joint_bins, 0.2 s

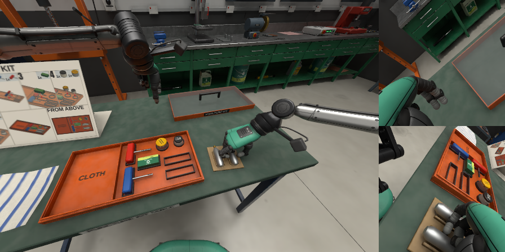R joints 107 65 -111 113 122 -55 -65, 416 -157 859, 0 1 -100, -12 99 0, 17, tips 17 24 107, 17 69 108, 6 44 74, -10 41 67, -22 39 59. L joints 123 40 -104 102 72 -77 74, 578 122 1021, 0 1 -100, -98 -17 0, 50, tips 15 -15 124, 24 -79 125, 6 -79 125, -10 -41 66, -21 -39 60. Torso joints 210. Base. Head 0 34. Camera 160 0 1262, 72 0 -69, 0 -100 0

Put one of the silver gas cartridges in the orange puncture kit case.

128 128 128 128 128 128 128 45 128 129 128 128 127 128 128 128 128 128 128 128 128 128 128 128 128 128 128 128 128 128 131 128 128 128 128 128 128 128 128 128 128 128 128 128 128 128 128 128 128 128 128 128
